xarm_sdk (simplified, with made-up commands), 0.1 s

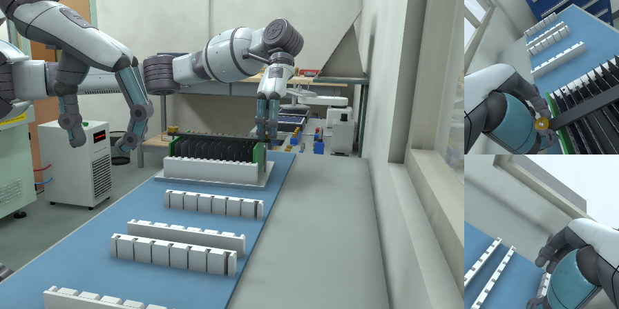R 672 -431 223, 0 0 -100, 99 -17 0, 52, tips 21 22 153, 34 94 154, 9 94 154. L 890 67 124, 0 0 -100, 7 100 0, 14, tips 28 -41 153, 35 -78 155, 7 -73 153. Base. Camera 885 -949 351, -8 96 -27, 100 9 2
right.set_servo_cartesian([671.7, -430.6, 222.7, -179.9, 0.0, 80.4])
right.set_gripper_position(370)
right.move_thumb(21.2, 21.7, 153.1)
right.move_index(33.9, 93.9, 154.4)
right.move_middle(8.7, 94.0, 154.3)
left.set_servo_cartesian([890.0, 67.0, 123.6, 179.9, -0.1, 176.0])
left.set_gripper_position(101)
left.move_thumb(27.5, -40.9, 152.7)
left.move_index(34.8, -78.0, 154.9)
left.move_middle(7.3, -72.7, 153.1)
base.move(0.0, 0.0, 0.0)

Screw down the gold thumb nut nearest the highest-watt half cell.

right.set_servo_cartesian([670.8, -430.8, 223.1, -179.9, 0.0, 80.4])
right.set_gripper_position(372)
right.move_thumb(20.6, 21.9, 153.2)
right.move_index(33.7, 94.3, 154.4)
right.move_middle(8.7, 94.2, 154.3)
left.set_servo_cartesian([886.9, 66.4, 124.9, 179.7, -0.6, 175.5])
left.set_gripper_position(95)
left.move_thumb(27.8, -39.8, 152.8)
left.move_index(34.9, -79.1, 155.0)
left.move_middle(7.4, -73.7, 153.1)
base.move(0.0, 0.1, 0.0)
